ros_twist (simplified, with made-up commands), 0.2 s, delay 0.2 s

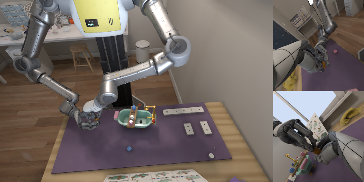R 497 -66 104, 0 100 -9, 100 0 0, 14, tips 16 36 134, 26 66 135, 7 67 135, -11 47 60. L 497 -69 143, 0 -4 -100, 8 100 -4, 8, tips 16 -36 134, 26 -58 136, 7 -61 135, -11 -44 64. Base. Camera 947 163 780, -69 1 -72, 6 100 -5

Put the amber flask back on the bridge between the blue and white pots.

right_twist: {linear: {x: 0.000, y: 0.000, z: 0.000}, angular: {x: 0.00, y: 0.00, z: 0.00}}
right_gripper: {position: 0.018}
right_thumb: {thumb_x: -0.002, thumb_y: -0.011, thumb_z: 0.002}
right_index: {index_x: 0.001, index_y: 0.015, index_z: 0.002}
right_middle: {middle_x: 0.000, middle_y: 0.014, middle_z: 0.003}
right_ring: {ring_x: 0.000, ring_y: 0.000, ring_z: 0.000}
left_twist: {linear: {x: 0.000, y: 0.000, z: 0.000}, angular: {x: 0.00, y: 0.00, z: 0.00}}
left_gripper: {position: 0.000}
left_thumb: {thumb_x: 0.000, thumb_y: 0.000, thumb_z: 0.000}
left_index: {index_x: 0.000, index_y: 0.000, index_z: 0.000}
left_middle: {middle_x: 0.000, middle_y: 0.000, middle_z: 0.000}
left_ring: {ring_x: 0.000, ring_y: -0.004, ring_z: -0.005}
cmd_vel: {linear: {x: 0.000, y: 0.000}, angular: {z: 0.00}}
